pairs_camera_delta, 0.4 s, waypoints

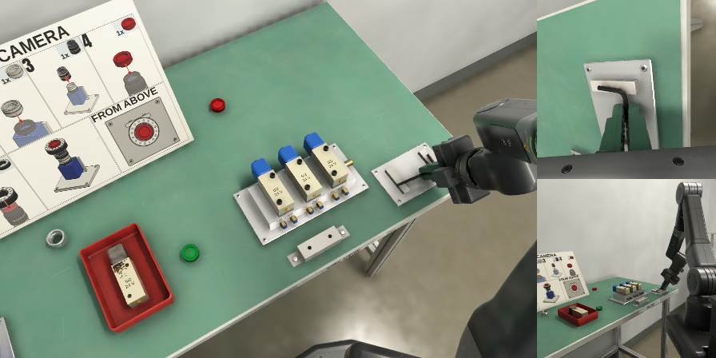R 312 -13 858, -25 3 97, 38 92 7, 4. Base. Camera 1594, -1 -47 -88

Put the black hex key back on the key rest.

position x=+3 y=-2 z=-12 rotation rx=-0.9 ry=+0.5 rz=-0.4 grip=+15 | base forward=+0 left=+0 turn_left=+0.0
